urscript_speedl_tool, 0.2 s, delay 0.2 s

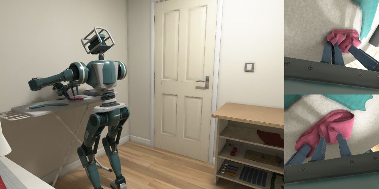R -663 347 1952, 15 98 11, 82 -18 54, 30. L -718 374 1897, 34 82 46, 47 -57 67, 4. Base. Camera 1286, 0 18 98, 100 0 0

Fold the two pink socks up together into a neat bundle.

speedl(in_tool([-0.002, 0.192, -0.036, 0.45, 0.01, 0.00]), a=5) # right
rq_move(139) # right
speedl(in_tool([0.000, 0.000, 0.000, 0.00, 0.00, 0.00]), a=5) # left
rq_move(255) # left
set_base([0.000, 0.000, 0.00])
